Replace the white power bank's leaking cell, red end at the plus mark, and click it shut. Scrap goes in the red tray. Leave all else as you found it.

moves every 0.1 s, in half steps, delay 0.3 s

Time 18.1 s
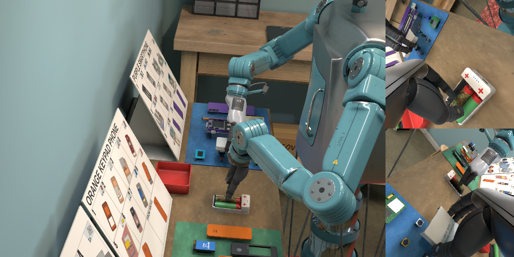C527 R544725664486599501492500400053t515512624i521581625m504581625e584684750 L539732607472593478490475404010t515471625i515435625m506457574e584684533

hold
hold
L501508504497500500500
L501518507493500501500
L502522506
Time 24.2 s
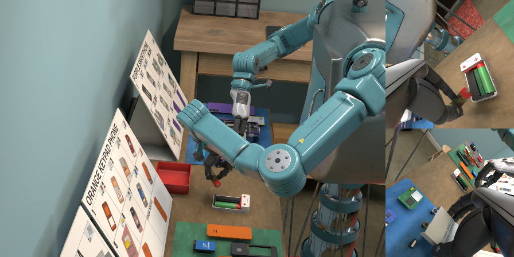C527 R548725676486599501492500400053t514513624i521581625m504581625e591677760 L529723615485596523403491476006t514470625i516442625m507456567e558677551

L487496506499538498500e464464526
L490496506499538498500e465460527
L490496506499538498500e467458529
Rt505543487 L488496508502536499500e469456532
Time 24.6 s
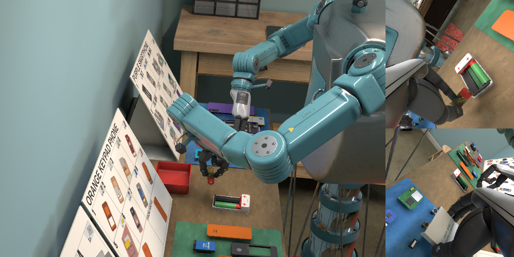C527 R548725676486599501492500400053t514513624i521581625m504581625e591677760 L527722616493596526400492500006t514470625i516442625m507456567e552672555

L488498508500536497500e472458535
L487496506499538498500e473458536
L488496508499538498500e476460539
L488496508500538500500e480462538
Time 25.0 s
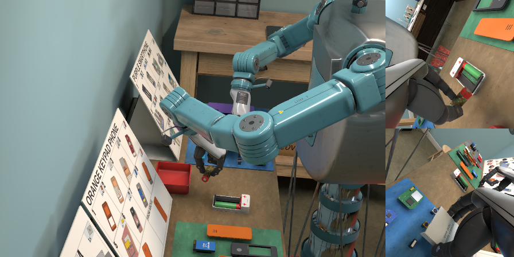C527 R548725676486599501492500400053t515513624i521581625m504581625e591677760 L525722617502596527405494531006t514470625i516442625m507456567e544661564

L488498508500538500500e484468540
L488498508497538500500e487472543
L488496508497538500500e491478539
L488496508499536498500e494486536
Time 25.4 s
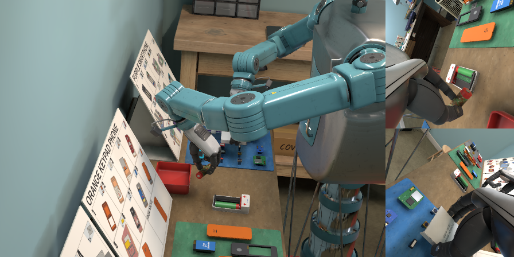C527 R548725676486599501492500400053t515513624i521581625m504581625e591677760 L523721619510596525416495554006t514470625i516442625m507456567e540655570

L488498508499536498500
L488498508498538501500
L489498509498538501500
L489498509499538498500
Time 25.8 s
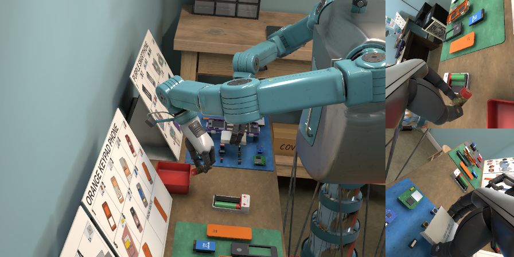C527 R548725676486599501492500400053t515513624i521581625m504581625e591677760 L521721620517597520434496575006t514470625i516442625m507456567e538650579

L489500509497538500500
L489498509497538500500
L489498509497538500500
L488498508500538500500
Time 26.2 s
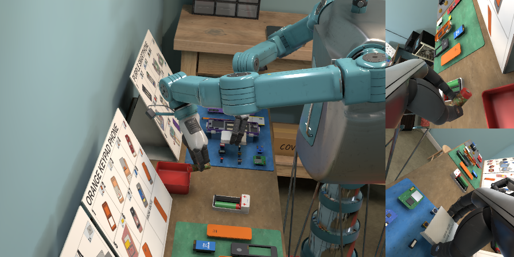C527 R548725676486599501492500400053t515513624i521581625m504581625e591677760 L519720622522597513458497591006t514470625i516442625m507456567e537649586

L489500509500538500500
L489500509498538501500
L489500509498538501500
L491500508498536501500e501500507
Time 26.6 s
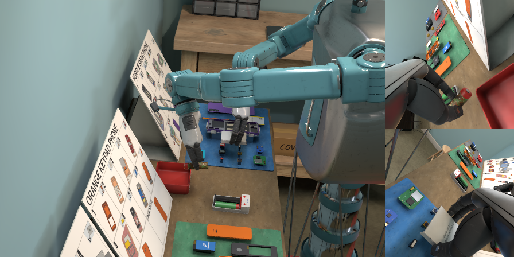C527 R548725676486599501492500400053t515513624i521581625m504581625e591677760 L516720623525597505486499599006t514470625i516442625m507456567e537648591

L491500508498536501500e501506502
L489500509498538501500e500508503
L489500509497538500500e500504500
L492500509497538500500e500496500
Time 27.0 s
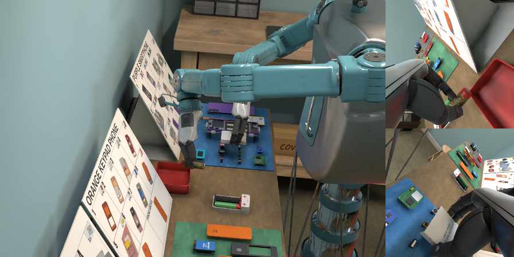C527 R548725676486599501492500400053t515513624i521581625m504581625e591677760 L514720625525597497514500599006t514470625i516442625m507456567e538646593

L492502509498538501500
L491502508500538500500
L491502508500536500500
L491502508498536501500
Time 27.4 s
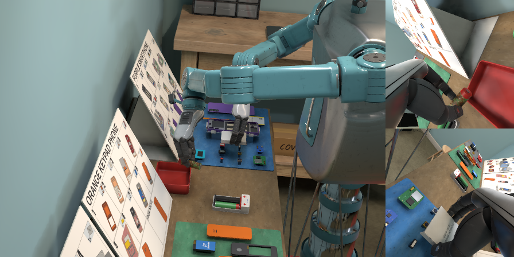C527 R548725676486599501492500400053t515513624i521581625m504581625e591677760 L512720626523597488541502591006t514470625i516442625m507456567e538647593

L491502508500538503500
L491502508500538503500
L491502508498538501500
L492504506498538501500
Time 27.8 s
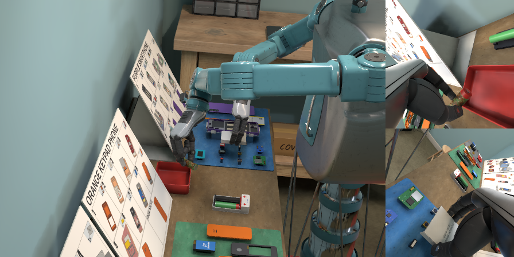C527 R548725676486599501492500400053t515513624i521581625m504581625e591677760 L510721628518596481565502576006t514470625i516442625m507456567e537645593

L492504506500538500500
L492504506500536500500
L492506506500536503500e499496483
L494506505500538503500e499510472
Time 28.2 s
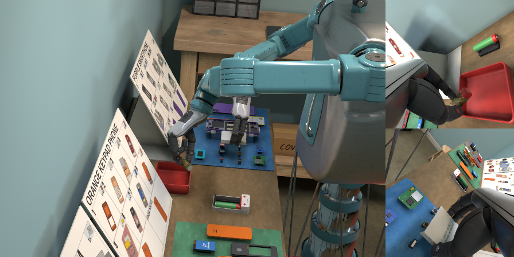C527 R548725676486599501492500400053t515513624i521581625m504581625e591677760 L508721629511597476584504554006t514470625i516442625m507456567e537642591

L492508506501538502500e499508472
L492510506501538502500e499500477
L491512508500536503500
L490512506498534501500
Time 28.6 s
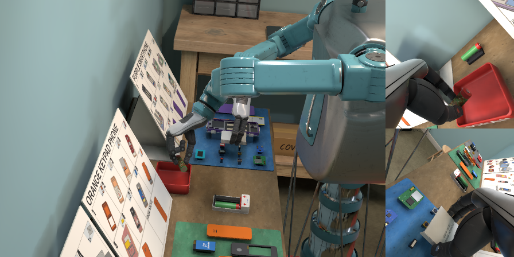C527 R548725676486599501492500400053t515513624i521581625m504581625e591677760 L506722631503596474596505528006t514470625i516442625m507456567e536642587

L490512506500526500500
L492510506501518502500
L497506503
L500502500500502500500
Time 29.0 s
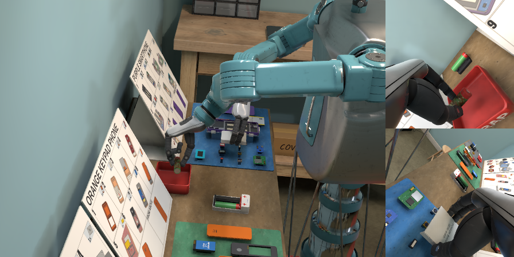C527 R548725676486599501492500400053t515513624i521581625m504581625e591677760 L503725632494596474600506501006t514470625i516442625m507456567e536641583

hold
hold
L498514501
L497528500
L499536498e504536499
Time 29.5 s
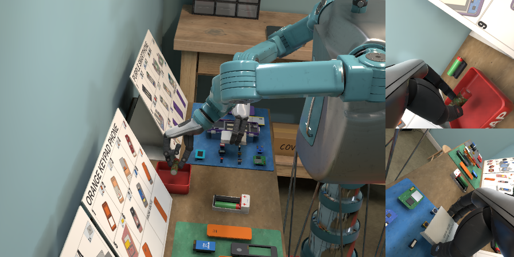C527 R548725676486599501492500400053t515513624i521581625m504581625e591677760 L502726633492596474600507493006t514470625i516442625m507456567e536641582

L499538498e508546494
L499534498e507538496
L499524498t501496499i501503499
L500512500t500499500i500501500
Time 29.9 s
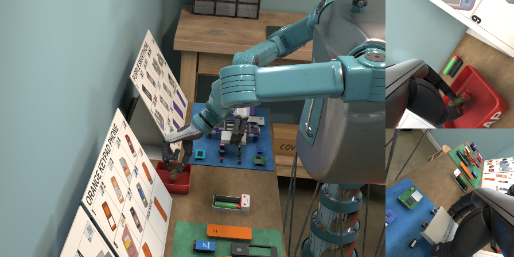C527 R548725676486599501492500400053t515513624i521581625m504581625e591677760 L502731633492596474600506493006t514470625i516442625m507456567e537646582

L500504500t500501500i500499500
Lt500502500
Lt500502500i500498500
Lt500502500i499497500
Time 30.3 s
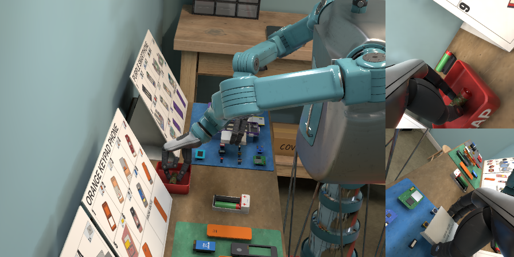C527 R548725676486599501492500400053t515513624i521581625m504581625e591677760 L502737633492596474600507493006t514470625i516442625m507456567e538651582

Lt500505500i499492500m500500501
Lt500503500m500501503
Lt501501500m500501504
hold
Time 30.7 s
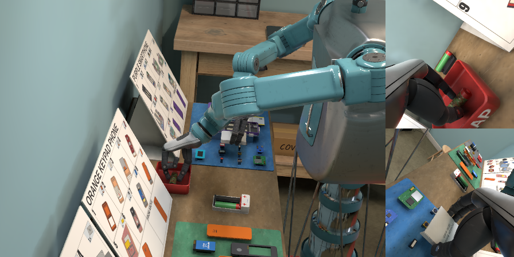C527 R548725676486599501492500400053t515513624i521581625m504581625e591677760 L502737633492596474600507493010t514473625i516440625m507456567e538651582

L500498500i500499500m500500502
L500490500m500500502
L500478500m500500502
L500466500
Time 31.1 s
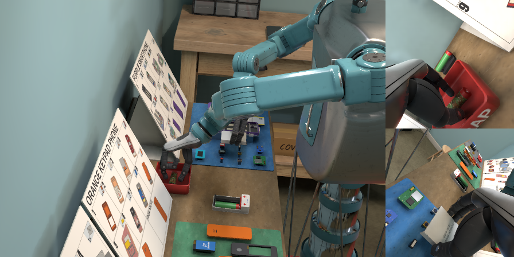C527 R548725676486599501492500400053t515513624i521581625m504581625e591677760 L502737633492596474600507493015t515475625i515433625m507457571e538651582

L494460500503500500500t500502500i500497500m500499502
Rt503543487 L466466503514502498500t500503500
L434476509526502496500
L418488509533502498500
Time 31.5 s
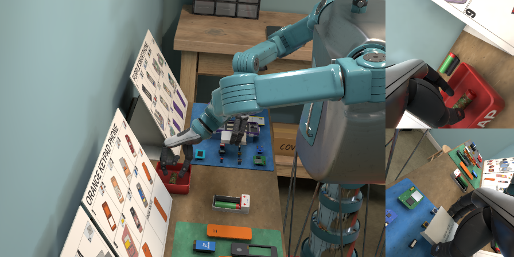C527 R548725676486599501492500400053t515513624i521581625m504581625e591677760 L502731633492596475600507493015t515475625i515432625m507458573e537647580

L416496509536502499500
L420504508536502499500
L424510507533502498500
L439510505524502500500
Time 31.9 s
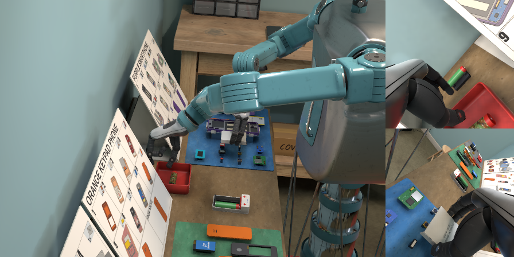C527 R548725676486599501492500400053t515513624i521581625m504581625e591677760 L490727635493599490600506493020t515478625i515429625m507457574e537646576

L457510505517502501500
L480506504
hold
hold
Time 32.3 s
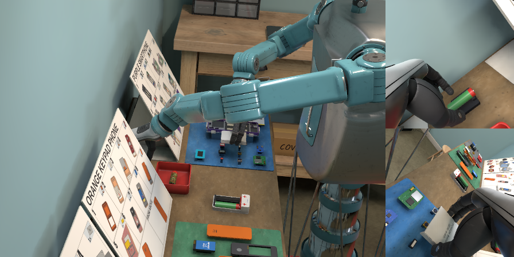C527 R548725676486599501492500400053t515513624i521581625m504581625e591677760 L475729637495599512600506493020t515478625i515429625m507457574e538650575

L499502498
hold
L500500500
L500502500t501497500i500502500
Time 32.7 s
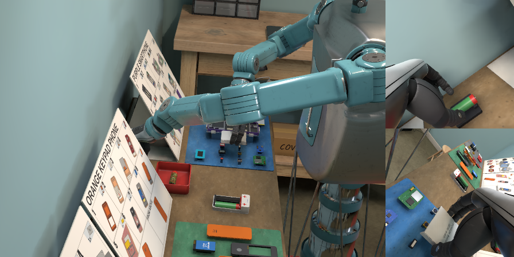C527 R548725676486599501492500400053t515513624i521581625m504581625e591677760 L472729638495599516600507493020t515478625i515429625m507457574e538651575

L497514500500498500500t501494499i500503500m499500499
L496530501t500498500i500501500m499500500
L497534500500498500500i500501500
L500528500
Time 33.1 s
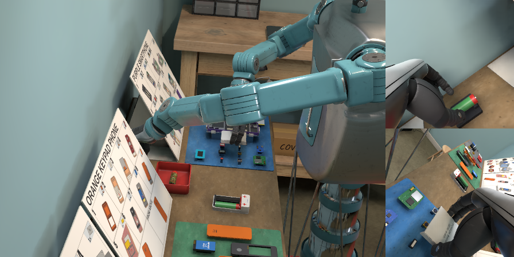C527 R548725676486599501492500400053t515513624i521581625m504581625e591677760 L472730638495599516600507493018t515477625i515430625m507457574e538652575

L500516500
hold
L500500500
Lt500496500i500502500
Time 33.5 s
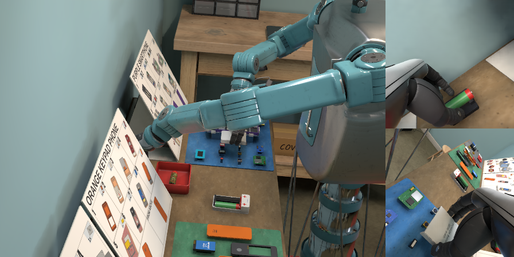C527 R548725676486599501492500400053t515513624i521581625m504581625e591677760 L471736638495599516600506494016t515475625i515431625m506457574e539656578

Lt500494500i500504500
Lt500494500i500504500
Lt500495500i500505500
Lt500495500i500505500
Lt500495500i500505500
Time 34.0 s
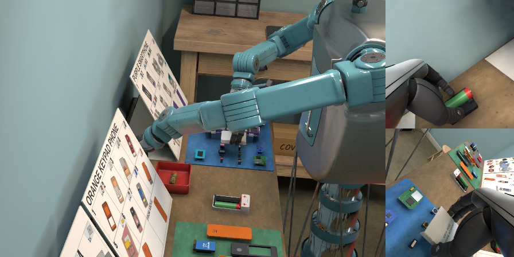C527 R548725676486599501492500400053t515513624i521581625m504581625e591677760 L471736638494599516600507494013t515472625i516432625m506457574e539656578

Lt500499500i500503500
Lt500496499i500504499
Lt501492497i501508497m500500497
Lt501488496i501510496
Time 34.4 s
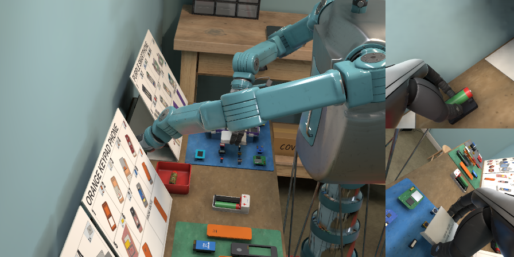C527 R548725676486599501492500400053t515513624i521581625m504581625e591677760 L471736638494599516600507494006t515468625i516437626m506457574e539656578

Lt501489496m501500497
Lt501488496i502510497m500500497
Lt501489497m500500497
Lm500500497
hold
L500488500m500500497
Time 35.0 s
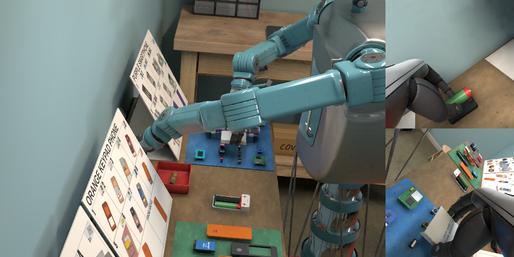C527 R548725676486599501492500400053t515513624i521581625m504581625e591677760 L471736638494599516600507494004t515466624i515438625m506456571e539656578

L500474500
L500462500i501511497m500500497
L500462500
L500476500m500499498
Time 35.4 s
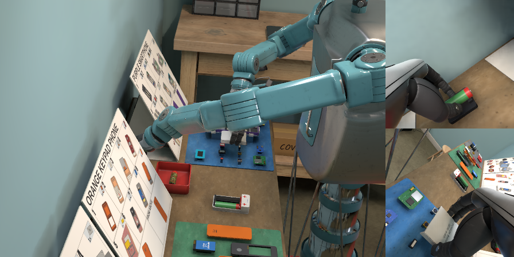C527 R548725676486599501492500400053t515513624i521581625m504581625e591677760 L471736638494599516600507494004t515466624i516438625m506456567e539656578

L500492500
hold
hold
L513498497500492500500
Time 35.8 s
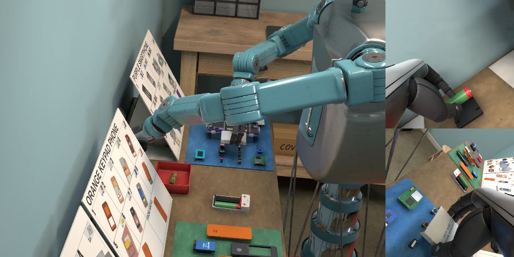C527 R548725676486599501492500400053t515513624i521581625m504581625e591677760 L471729638494599516600507494004t515466624i516438625m506456564e538651576

L525498492500482500500
L531496490500472500500
L533498490499466498500
L533498493497462500500
